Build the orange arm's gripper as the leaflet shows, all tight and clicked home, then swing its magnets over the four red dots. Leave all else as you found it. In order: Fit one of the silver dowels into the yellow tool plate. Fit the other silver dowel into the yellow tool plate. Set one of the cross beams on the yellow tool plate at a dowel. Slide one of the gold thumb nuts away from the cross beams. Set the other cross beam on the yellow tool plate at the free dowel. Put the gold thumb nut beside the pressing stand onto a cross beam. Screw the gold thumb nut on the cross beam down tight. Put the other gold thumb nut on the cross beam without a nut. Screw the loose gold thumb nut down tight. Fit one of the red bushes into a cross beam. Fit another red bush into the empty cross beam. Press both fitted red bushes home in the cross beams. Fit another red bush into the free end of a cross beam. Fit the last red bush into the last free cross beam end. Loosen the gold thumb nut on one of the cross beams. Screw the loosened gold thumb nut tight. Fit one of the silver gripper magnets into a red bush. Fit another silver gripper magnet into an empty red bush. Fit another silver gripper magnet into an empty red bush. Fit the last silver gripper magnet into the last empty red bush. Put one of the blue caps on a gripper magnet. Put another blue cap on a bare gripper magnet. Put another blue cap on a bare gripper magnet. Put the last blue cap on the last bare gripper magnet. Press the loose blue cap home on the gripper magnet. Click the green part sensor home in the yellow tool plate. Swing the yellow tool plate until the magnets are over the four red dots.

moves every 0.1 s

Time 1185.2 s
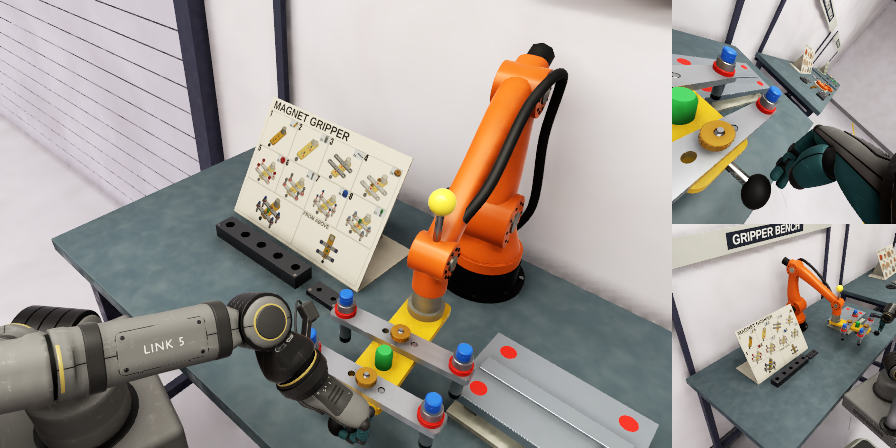C536 R511656353508599513584500445000t513555593i517532599m504532600e415597323

R501479499t503505497i500494496
R502481500t504506496i500493495e499501499
R502486500i500494496
R502490500
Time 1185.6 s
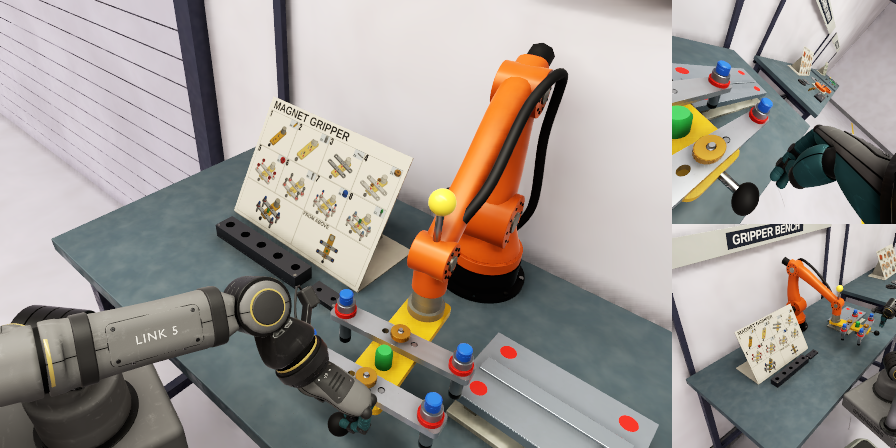C536 R511650353508599513584500445000t513556593i517531598m504531599e414596323

R502494500t503505497
hold
hold
hold
R502497504i500495497
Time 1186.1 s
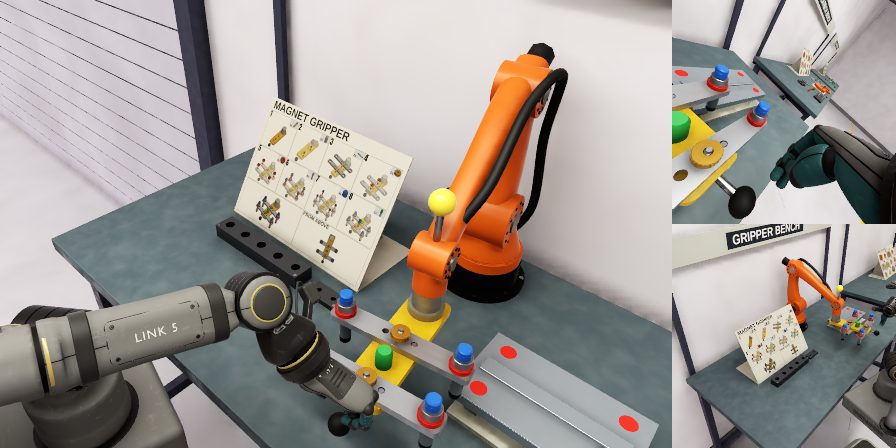C536 R512648353508599513584500445000t513556593i517531598m504531599e414596323

R503493509500501501500t502492505i500506504m500511505
R505489515t498463514i501530510m499536510
R507486521499502501500t497442512i501552507m499551508
R509487525499502501500t499439511i501552503m499555506
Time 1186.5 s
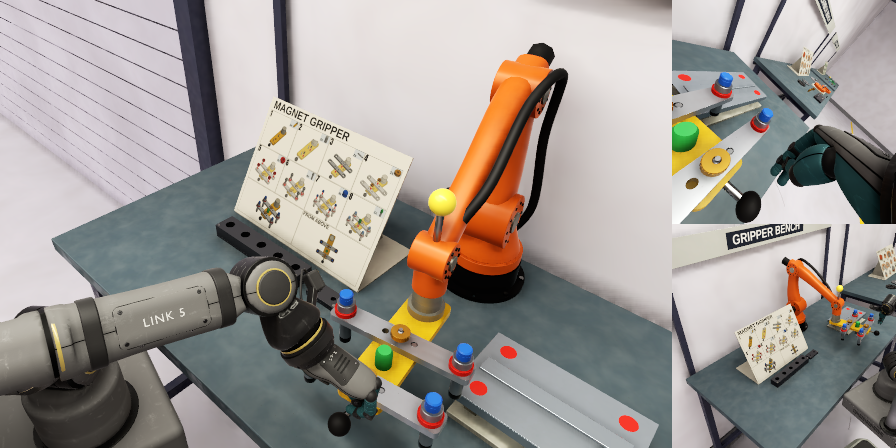C536 R513645357508599512583501444000t514557593i517541604m504537601e417594325

R511489529t498434511i501547501
R513493532t503459498i500526496e523490516
R514497535m500507498
R514500537
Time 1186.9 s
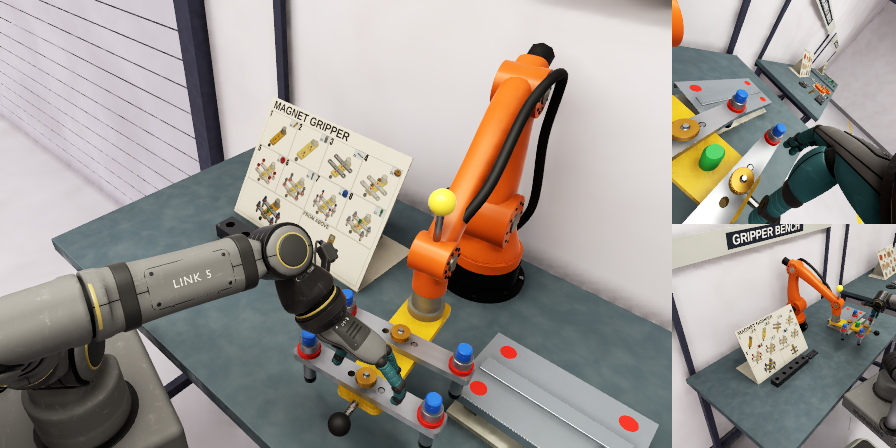C536 R516642365507599511582501443081t512493604i518588605m503587606e424590331

R514502537
R513502532e523494517
R512501526
R509500519
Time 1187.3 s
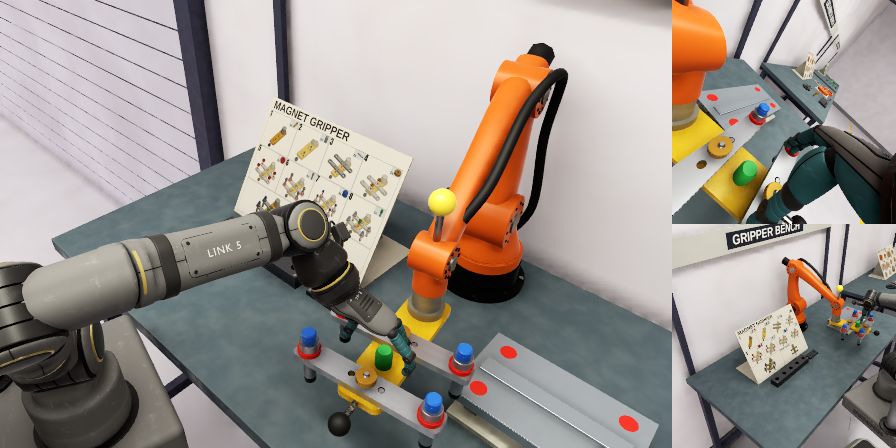C536 R520643377507599511582501443081t512489603i518589604m503589605e432588337

R507500513
R504499507
hold
hold
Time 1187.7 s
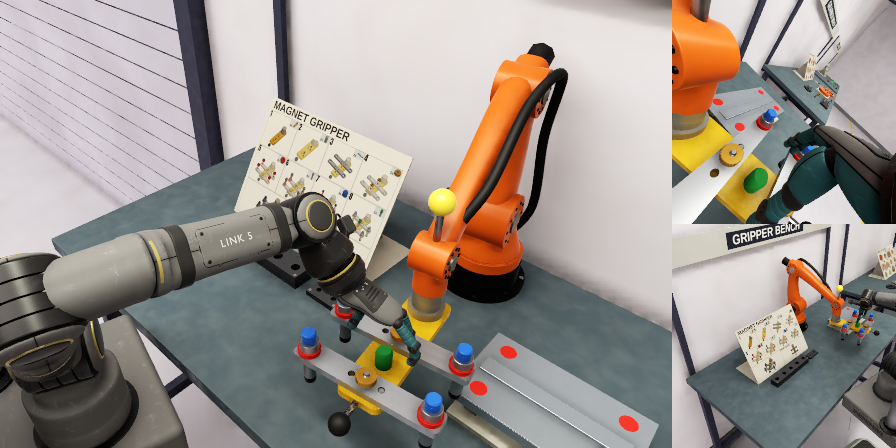C536 R522643381507599512582501443081t512489603i518589604m503589605e434587339

R500500500
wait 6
R500500500
R499500501 B500499500
R498500502 B500497500
R497500503 B501496500
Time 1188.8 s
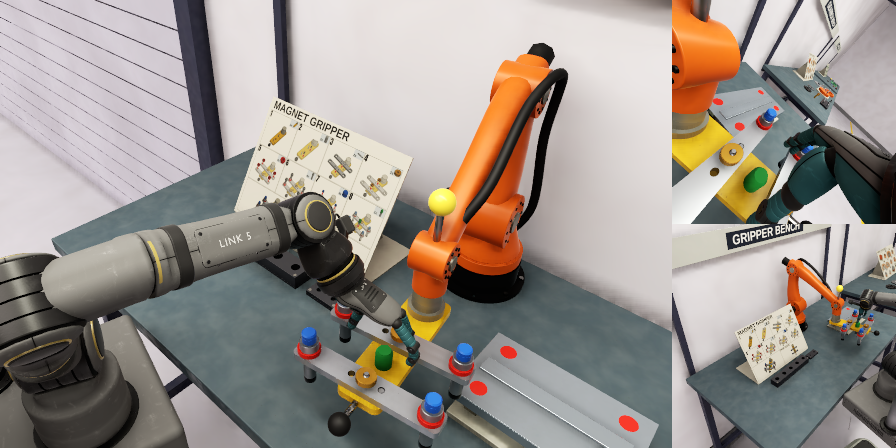C536 R522643381507599512582501443081t512489603i518589604m503589605e434587339

R497500504 B501495500
R495500506 B502494500
R494500507 B502492500
R493500508 B502491500
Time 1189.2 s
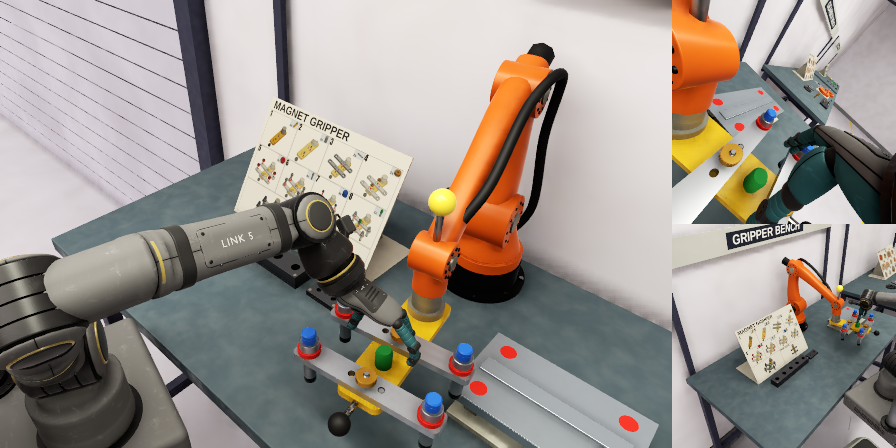C536 R522643381507599512582501443081t512489603i518589604m503589605e435587338

R492500509 B502490500
R490500510 B503489500
R489500511e498499501 B503487500
R489500512 B503486500
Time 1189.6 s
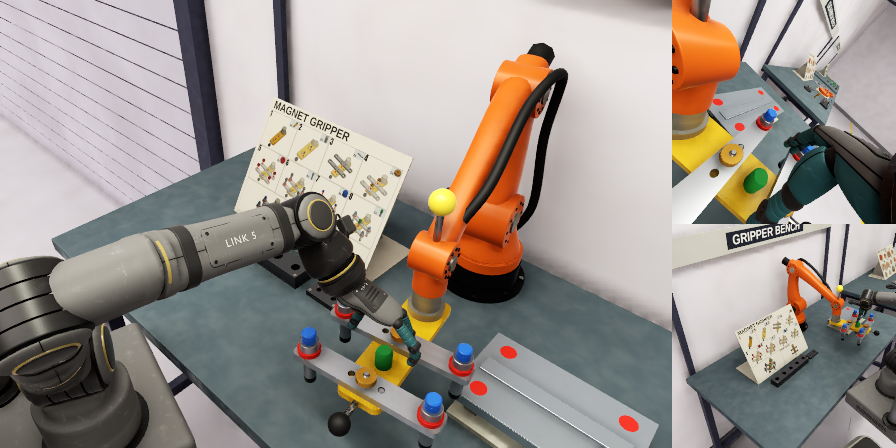C536 R522643381507599511582501443081t512489603i518589604m503589605e437586336

R488500512 B503486500
R487500514 B503485500
R486500515 B503484500
R486500515 B504484500
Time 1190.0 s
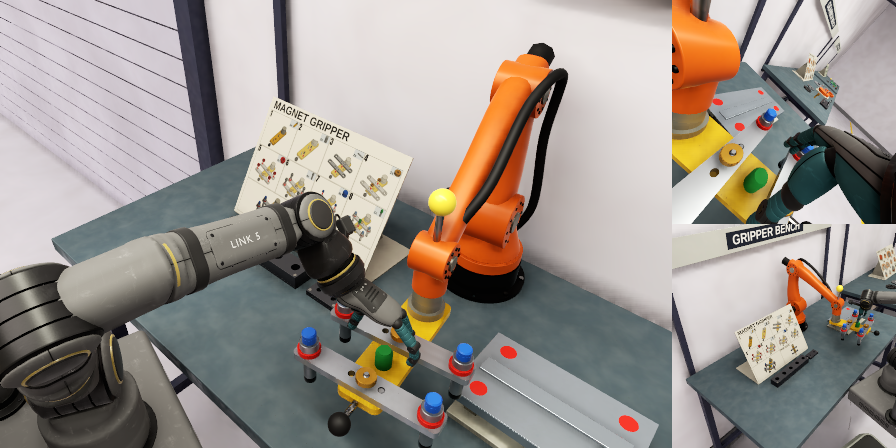C536 R522643381507599512582501443081t512489603i518589604m503589605e441585332

R485500515e498498503 B504484500
R485500516 B504483500
R484500516 B504482500
R485500515 B504482500
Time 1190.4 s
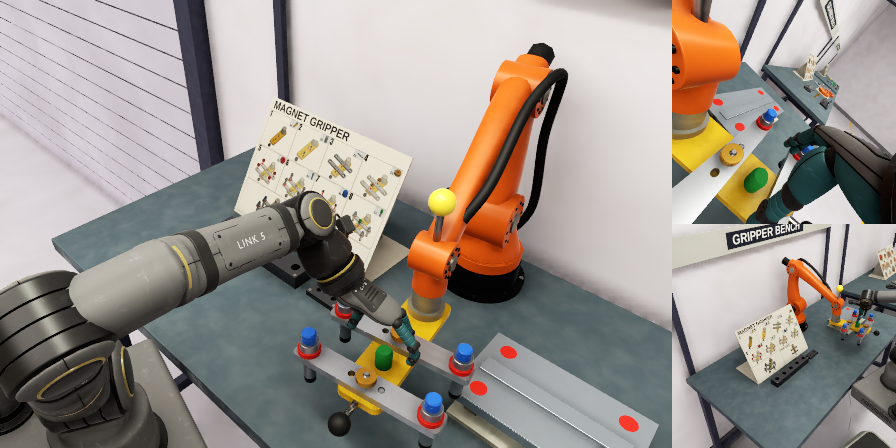C536 R522643381507599511582500443081t512489603i518589604m503589605e445584329

R484500517 B504482500
R484500517e500498504 B504482500
R484500517 B504482500
R485500516 B504483500
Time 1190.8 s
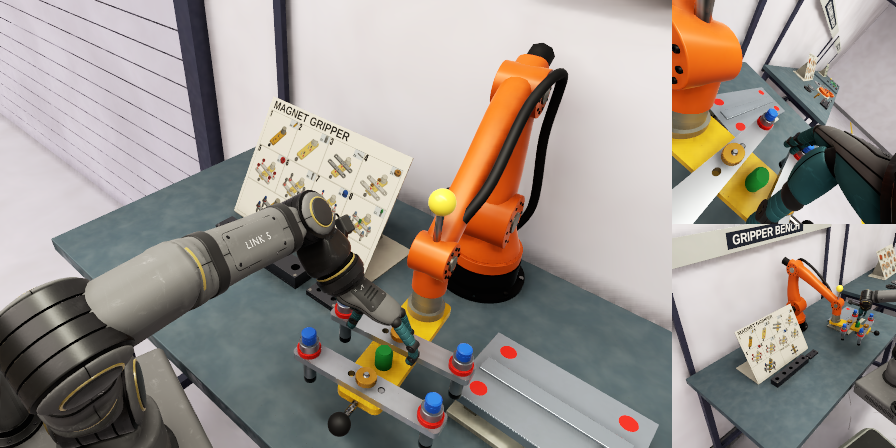C536 R522643382507599512582501443081t512489603i518589604m503589605e450583325

R485500516 B504483500
R485500515 B504483500
R485500515 B504484500
R486500514e501498505 B504485500
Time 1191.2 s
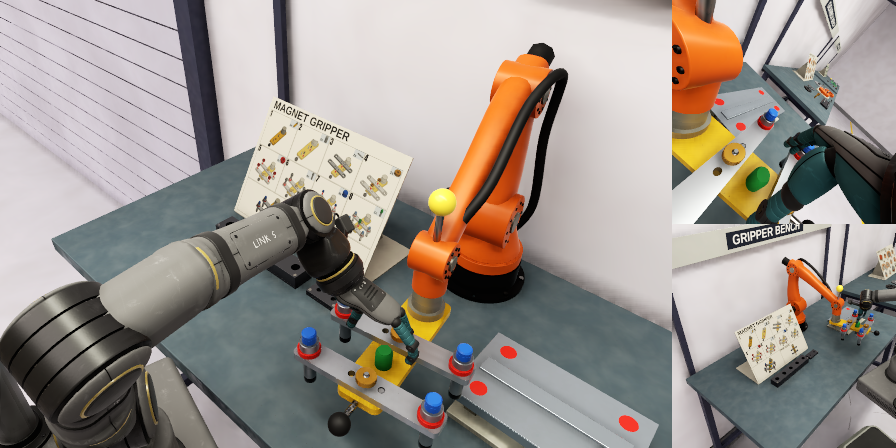C536 R522643382507599512582501443081t512489603i518589604m503589605e454582323

R487500514 B504485500
R488500513 B503485500
R489500512 B503487500
R489499511 B503488500
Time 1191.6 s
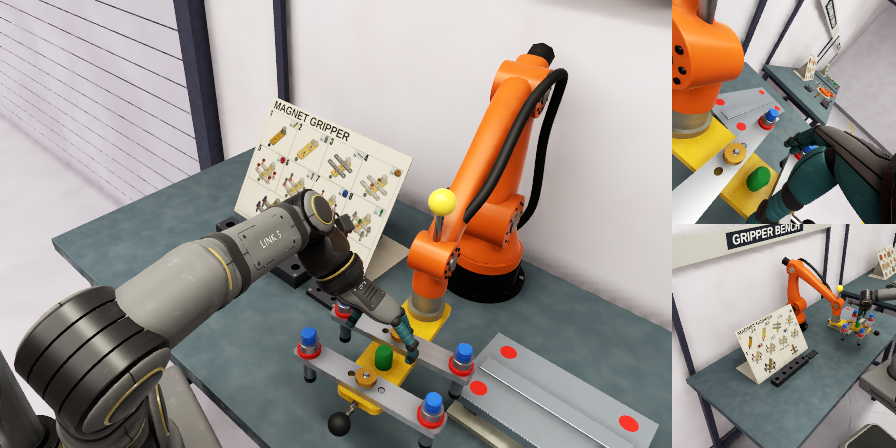C536 R522643382507599512582501443081t512489603i518589604m503589605e459581321

R490500511 B503489500
R491500510 B502490500
R492500508 B502491500
R493500507e502500502 B502492500
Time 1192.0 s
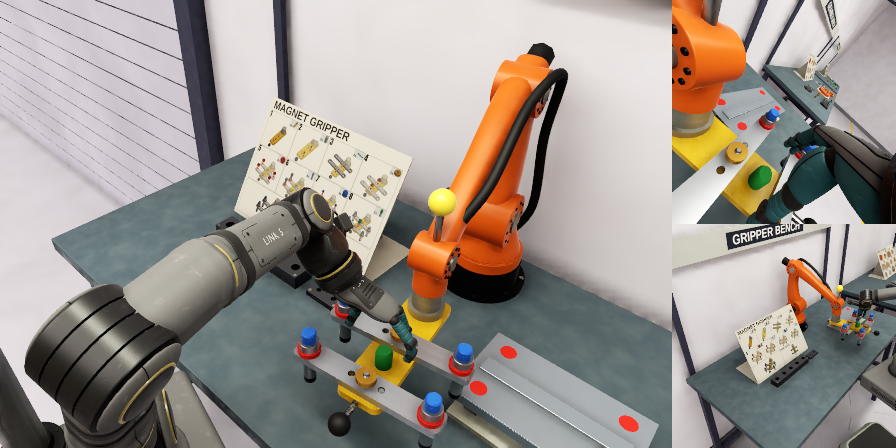C536 R521643383507599512582501443081t512489603i518589604m503589605e462580320

R495500506 B501494500
R496500505 B501495500
R496499504 B501496500
hold
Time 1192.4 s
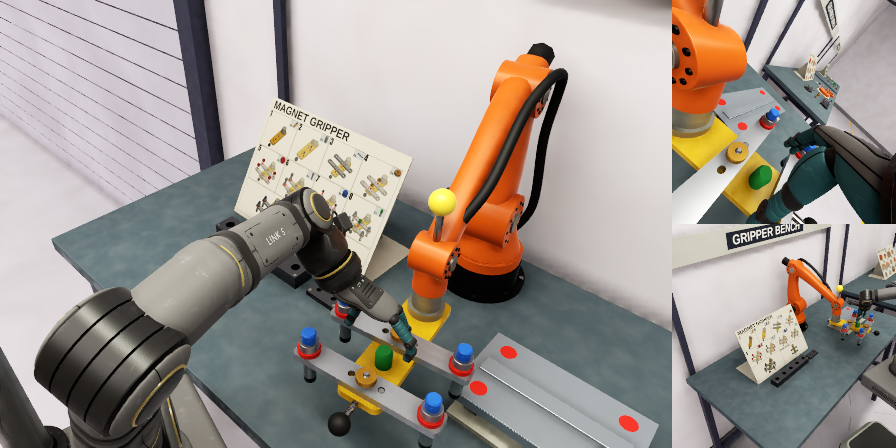C536 R521643383507599512582501443081t512489603i518589604m503589605e464580319

R500500501
hold
hold
hold
R502502499
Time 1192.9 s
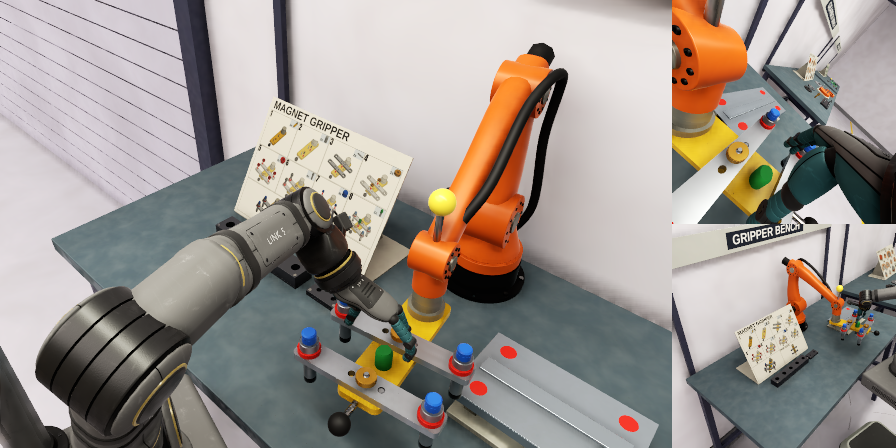C536 R521643383507599512582501443081t512489603i518589604m503589605e464580319

R503505499
R504510498
R504514497
R505516498
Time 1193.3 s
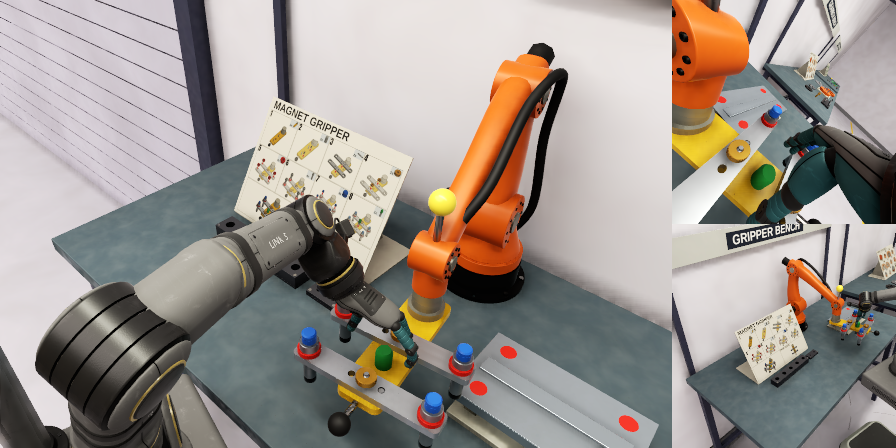C536 R522646382507599511582501443081t512489603i518589604m503589605e464579320

R506518499
R505519500e501497509
R504519500
R502519501
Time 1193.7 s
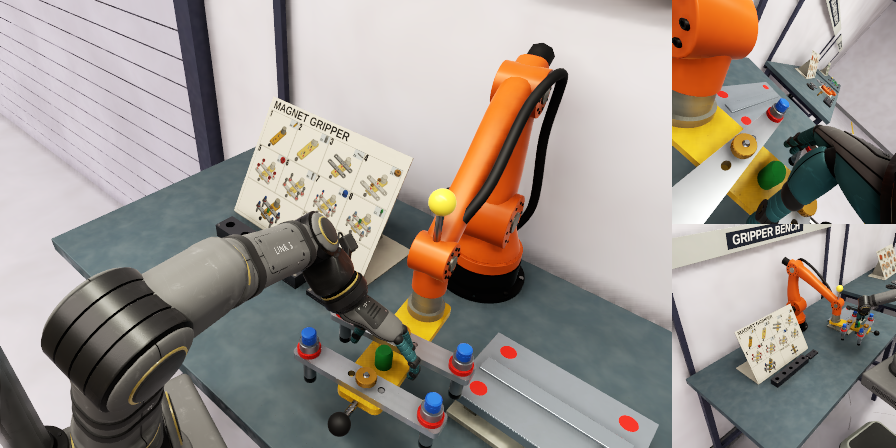C536 R523653382507599511582501443081t512489603i518589604m503589605e464578323

R502519501
R501517502
R502513501
R501509501
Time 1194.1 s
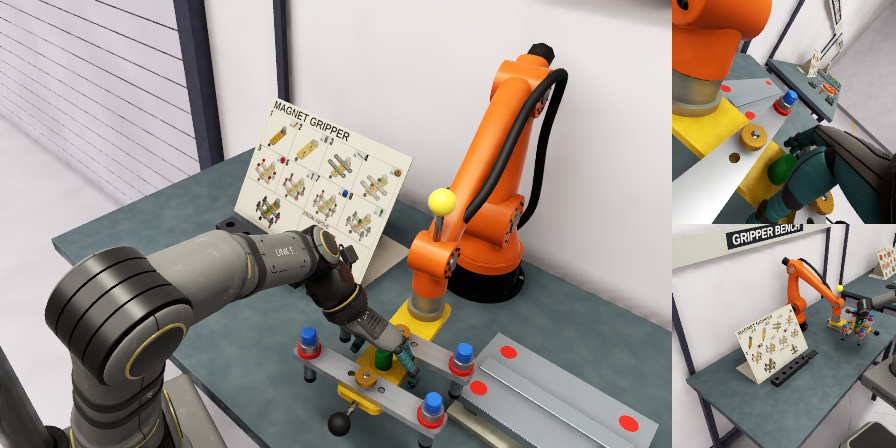C536 R524658383507599511582501443081t512489603i518589604m503589605e463577328

R501507501
hold
hold
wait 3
R501501500
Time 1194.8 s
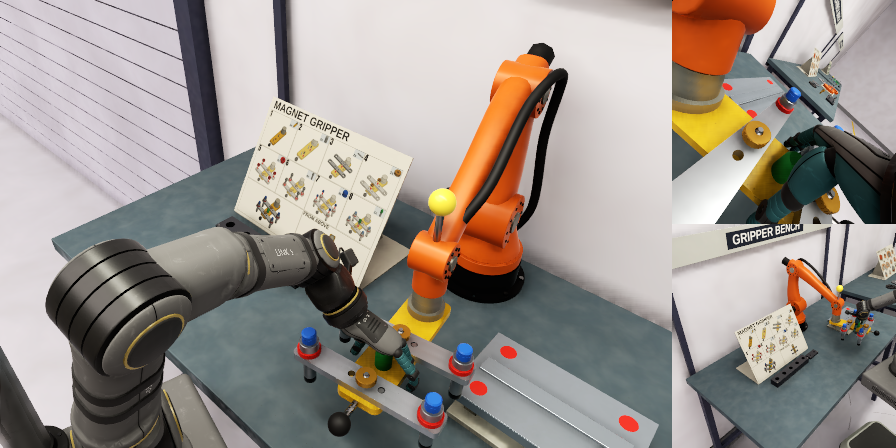C536 R524660383507599512582501443081t512489603i518589604m503589605e462577330

R500502500
hold
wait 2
Rt500503501i500497501m500497500
Rt500508501i500492501m500492500
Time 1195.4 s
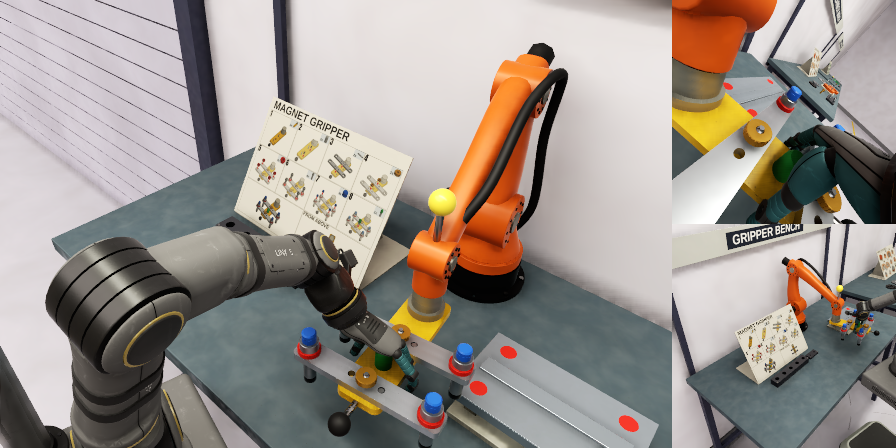C536 R523660383507599512582501443081t512489603i518589604m503589605e462576330

Rt500512501i500489501m500488500
Rt500512501i500488500m500488500
Rt500503500i500499500m500499500
Rt500510501i500494501m500497500
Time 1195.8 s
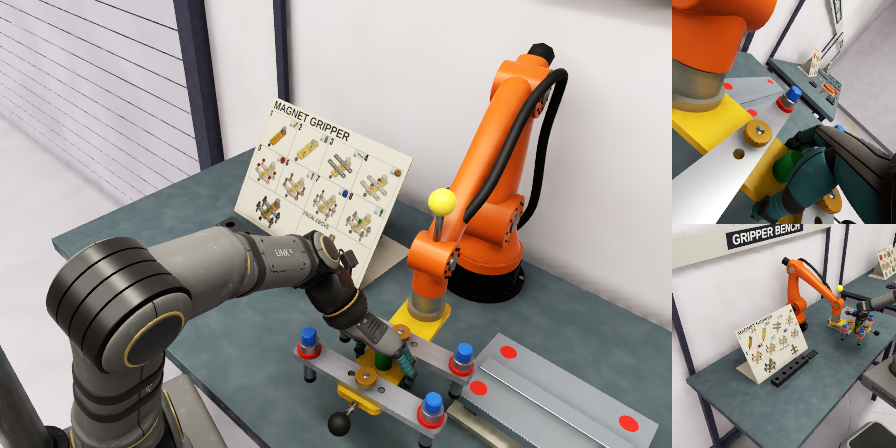C536 R524660383507599512582501443067t512499604i518579605m504579605e462576330

Rt501520500i500488501m500493500
Rt501526499i500483500m500490500
Ri500485500
hold
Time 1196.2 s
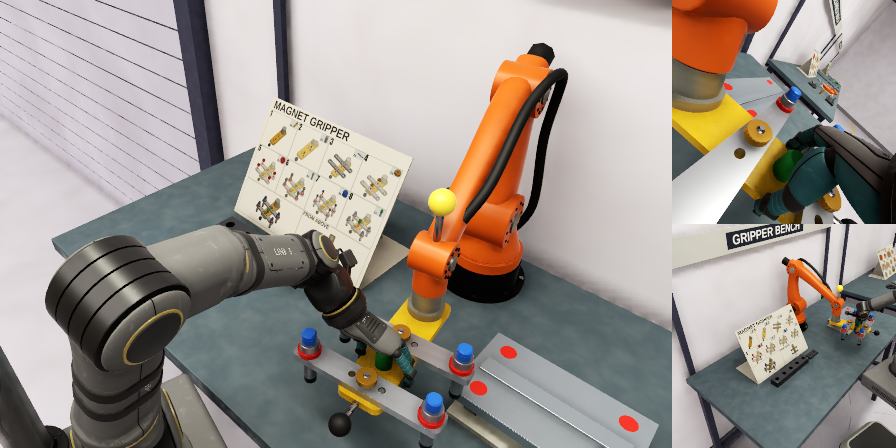C536 R524660383508599511582499443062t513503605i517577605m505578606e462576330

R501501499
Rt501524498i500485500m499491499
hold
Ri500485500m499491500
Ri501484499m499491500
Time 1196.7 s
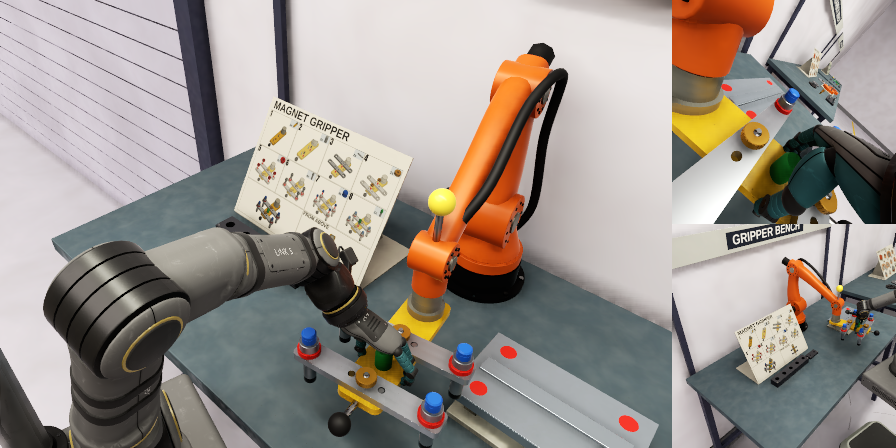C536 R524659383507599512582501443062t513502604i517576605m505577604e462577329

Rt501525498m499491500
Rt501526498m499491500
hold
Rt501525499m499491501
R501505501t501523499i500486500
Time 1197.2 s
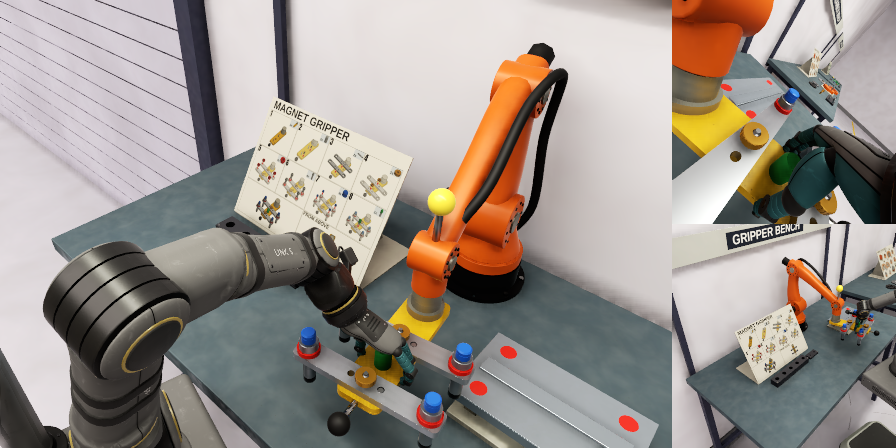C536 R523659383507599512582501443062t513501604i517575605m505576604e462577329

R500504502500501500500i500487500m499492501
R498504503500502500500
R496503504500504500500t501526498i500485500m499491500e499499507
R495503505500505500500t501527498
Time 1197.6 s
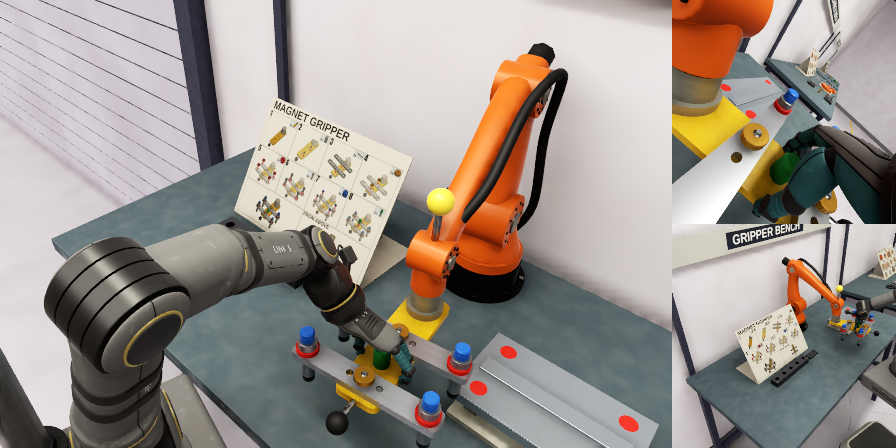C536 R523659384508599511581500441061t513503604i517576605m505577605e462576330

R494503506500507500500
R493502506500507500500i501483499
R493502506500508500500
R493502506500507500500
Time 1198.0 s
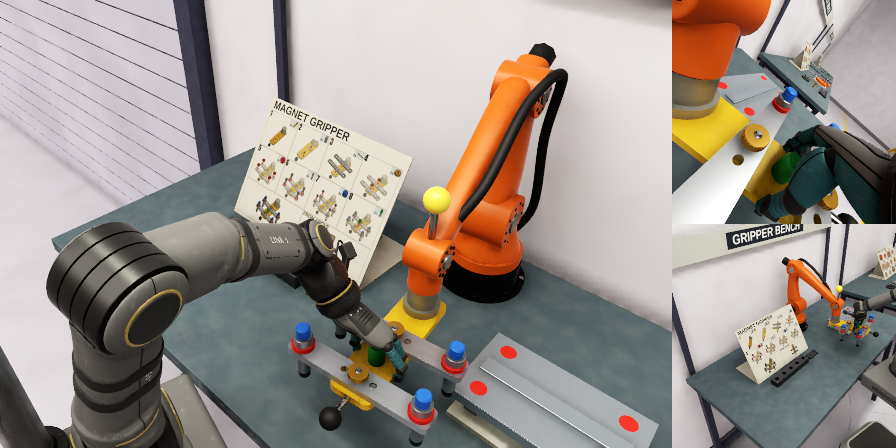C536 R521659385508599511577501436061t512504604i517577605m505577605e460576334

R493502506500508500500t502524498
R494502506500507500500t502523498i500484500
R495501505500506500500t503521499i500485500m499490500
R496501504501505500500
